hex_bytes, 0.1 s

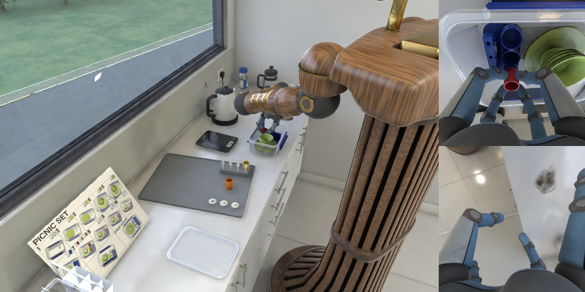R 582 933 1872, -1 100 -2, -7 2 100, 53, tips 0 -37 179, 146 0 158, 0 36 179, -146 0 157. L 257 1032 1628, -25 97 6, 32 14 -94, 30, tips 0 24 178, 26 0 179, 0 -25 178, -24 0 178. Base. Camera 1102, -1 57 82, 100 2 0

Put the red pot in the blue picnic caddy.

800800800800800800BA280080080080080080080080080080080080080380481B800800800ECD800800800800800800800800800800800800800800800
